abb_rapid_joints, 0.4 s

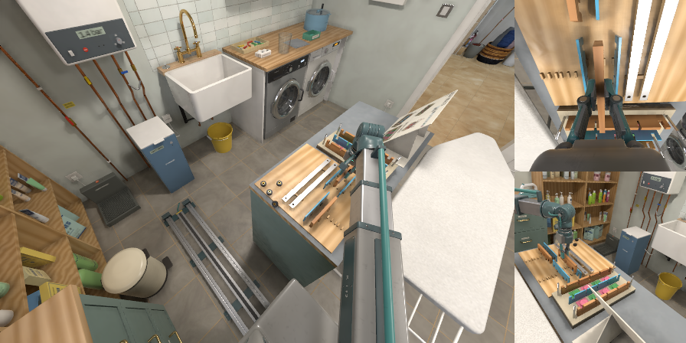R joints -29 95 106 108 0 -95 29, 636 328 953, 0 0 -100, 0 100 0, 11. Torso joints 630. Base. Camera 6 225 1613, 42 45 -79, 73 -68 0
MoveAbsJ [-29.2,95.1,105.7,108.5,0.2,-95.2,29.4], vmax, fine, tool0;
g_MoveTo 10.9;
Set_torso [630.0];
Set_base [0.0,0.0,0.0];

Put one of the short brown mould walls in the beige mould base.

MoveAbsJ [-24.6,97.5,130.4,133.0,0.3,-97.5,25.3], vmax, fine, tool0;
g_MoveTo 0.0;
